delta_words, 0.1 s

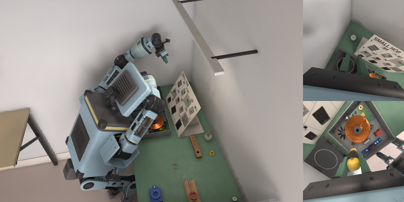R -140 1237 1328, 1 100 1, -36 1 -93, 31. L 21 1101 1605, 27 96 12, 44 -1 -90, 22. Base. Camera 1454, -5 68 73, 100 8 0

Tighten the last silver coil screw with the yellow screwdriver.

R left 1 down 1 near 1 tipnear 1 close 10 L right 0 B500500500
